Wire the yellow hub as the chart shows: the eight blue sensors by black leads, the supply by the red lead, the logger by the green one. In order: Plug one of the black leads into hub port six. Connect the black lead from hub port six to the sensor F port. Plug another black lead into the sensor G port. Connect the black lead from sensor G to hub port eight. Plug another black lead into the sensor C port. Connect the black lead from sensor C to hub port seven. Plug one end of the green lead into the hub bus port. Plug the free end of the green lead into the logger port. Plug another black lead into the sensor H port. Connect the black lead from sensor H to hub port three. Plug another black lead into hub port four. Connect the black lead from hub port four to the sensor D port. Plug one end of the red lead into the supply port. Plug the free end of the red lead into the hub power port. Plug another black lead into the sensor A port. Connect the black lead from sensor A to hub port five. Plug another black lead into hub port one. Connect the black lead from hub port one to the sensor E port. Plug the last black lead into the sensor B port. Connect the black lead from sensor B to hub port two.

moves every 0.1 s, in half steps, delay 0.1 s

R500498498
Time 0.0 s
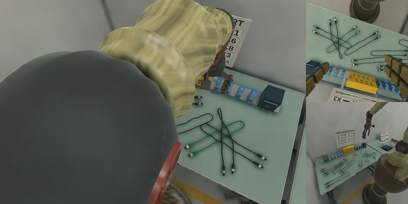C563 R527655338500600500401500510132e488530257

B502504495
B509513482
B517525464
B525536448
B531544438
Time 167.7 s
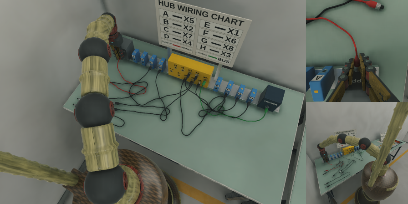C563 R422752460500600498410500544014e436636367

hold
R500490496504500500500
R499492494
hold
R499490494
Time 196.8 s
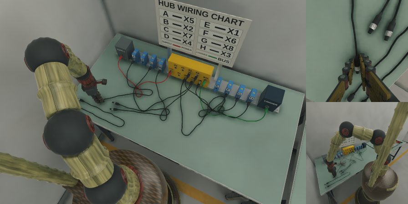C563 R394764391500600499520499402014e418605338

R501478497
R506456499
R526430502503506501500
R555416505500514500500
R587424510500534500500
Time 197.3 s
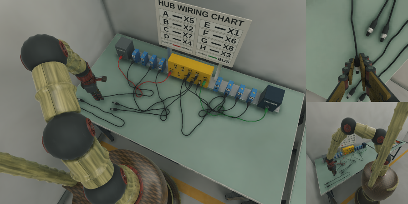C563 R396756391500600500518500402014e420599335

R610444516497554499500
R620462517497568499500
R621466519499570498500
R622466516501572497500
R624464515501572497500
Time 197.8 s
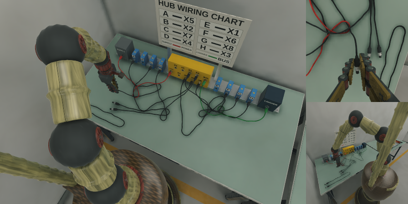C563 R426742396499600500467500406014e437590332

R626464514499572498500
R625464517499572498500
R624466520499572498500
R623466518499572498500
R625466517499572498500
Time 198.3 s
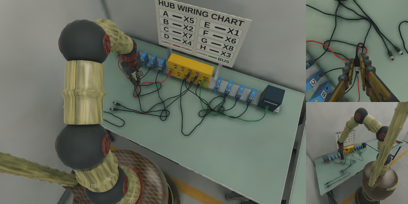C563 R455734401499600500421499439014e453586330

R625464517501572497500
R625464517501572497500
R622466516499572498500
R623474518499570498500
R620490520499568498500
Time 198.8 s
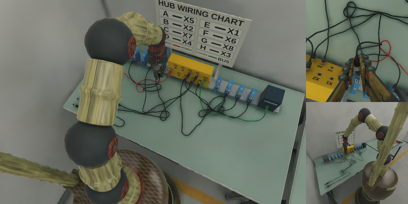C563 R486726405499600501400499499014e468585329

R597534521499558498500
R568576521501544497500
R536608517501524497500
R515608515
R504588507
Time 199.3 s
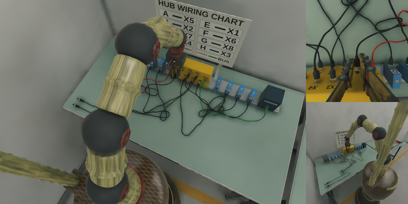C563 R509741412499600499410499544014e480597338

R502558504502500499500
R501526502
hold
hold
hold
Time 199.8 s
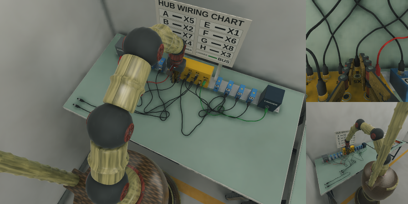C563 R509752413500600500410500544014e483606344

hold
R503496501
R507494505
R508494507502498499500
R506494508
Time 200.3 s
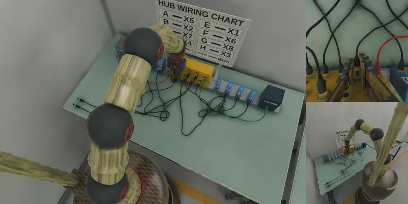C563 R510752414500600500410500544014e483607344

R506496508
R506496508500500500500
R506494511
R507494512
R508492516
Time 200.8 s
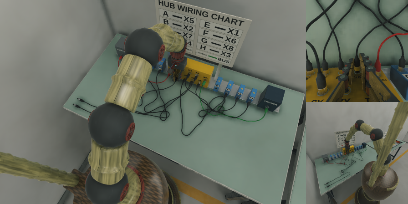C563 R511752416500600499410500543014e484608345

R508492516
R510492519
R511492521
R511492521
R501496497498500501500
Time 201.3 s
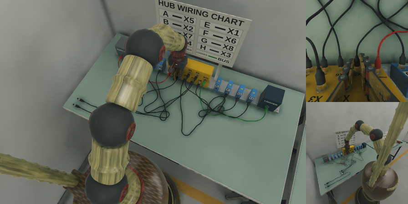C563 R511752417499600499410500543014e484610346

hold
hold
hold
hold
hold
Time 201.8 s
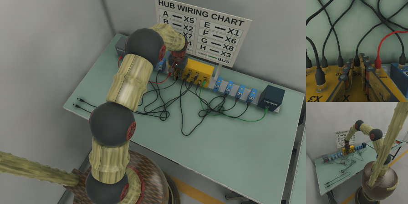C563 R511752417499600499410500543014e484609346

R500496496
R498496492
hold
hold
R498496492498500501514
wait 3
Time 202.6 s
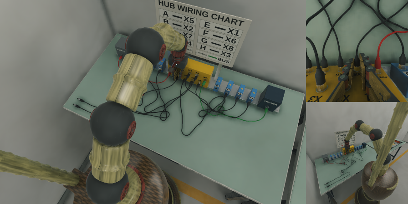C563 R511752417499600499410500543014e484609346

hold
hold
hold
hold
R501496497
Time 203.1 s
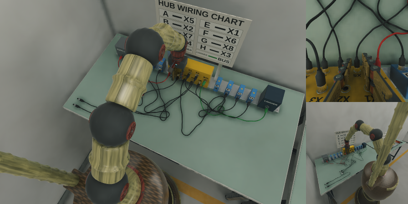C563 R511752417499600498410500543028e484609346

R500478496
R499454494
R497420490502496499500
R491398482500490500500
R472390474500476500500
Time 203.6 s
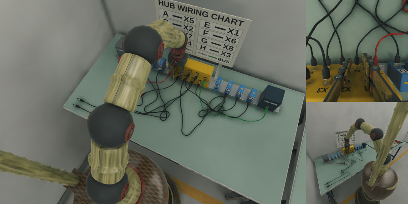C563 R511746416499600499410500543028e482603342

R449404468500460500500
R418448465498452501500
R393492464498448501500
R381526464498448501500
R381532464499448503500
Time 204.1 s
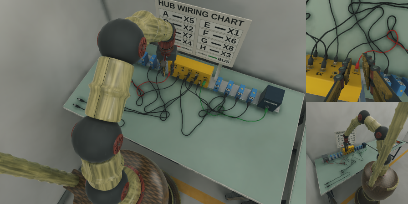C563 R495727408500600499400500510028e472588332

R384534462499448503500
R386532461501448502500
R384532462501450502500
R383532463501450502500
R384534465499448503500
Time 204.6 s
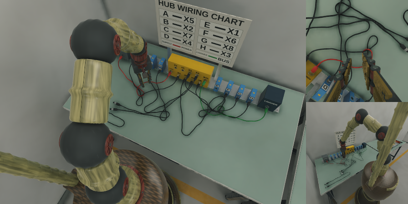C563 R467735401501600499405500468028e457587331

R385534464499448503500
R385534464499448503500
R384534462501450502500
R386530466502450504500
R396528467500454504500
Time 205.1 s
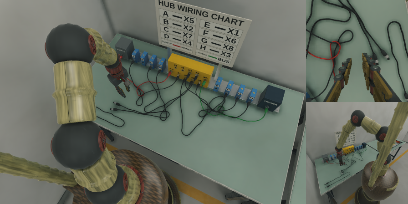C563 R434746391501600499432500426028e441589331

R421522474499466503500
R446514484501480502500
R473504492501490502500
hold
hold
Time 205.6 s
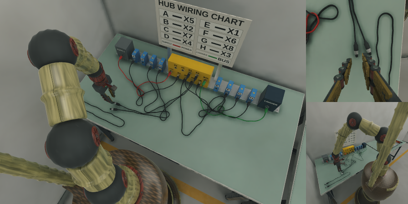C563 R415751386501600500454500411028e431592331

hold
R512506493
R524518490501498502500
R534536484501496502500
R536546483501496502500
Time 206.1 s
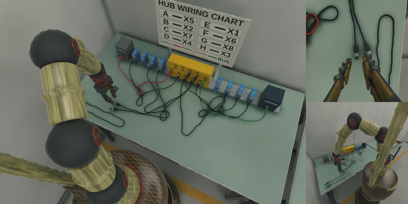C563 R418753385500600499455499411028e432593332

R526548486
R511538494
R503520496
hold
R501496497
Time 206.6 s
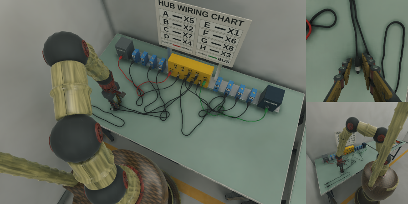C563 R423764383499600499457499410028e434600337

hold
R501496497500500500480
hold
hold
hold
